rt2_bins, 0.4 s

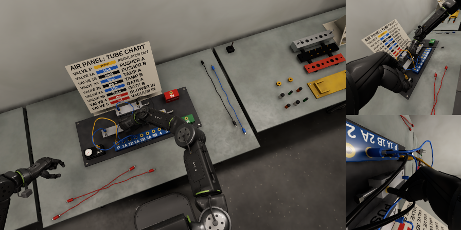R 633 7 87, 59 29 -75, -42 91 2, 0, tips 13 35 105, 14 42 105, 5 37 54, -8 34 49, -18 34 44. L 431 263 334, -24 -34 -91, -82 58 0, 14, tips 12 -21 105, 13 -58 105, 6 -37 63, -9 -34 56, -18 -33 50. Base. Camera 188 -123 1220, 33 -11 -94, -34 -94 -1

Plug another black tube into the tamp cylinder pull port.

0 128 128 126 128 128 128 255 128 128 128 128 128 128 128 129 127 128 129 127 128 129 127 128 128 128 128 128 128 210 128 128 128 128 128 128 128 128 128 128 128 128 128 128 128 128 128 128
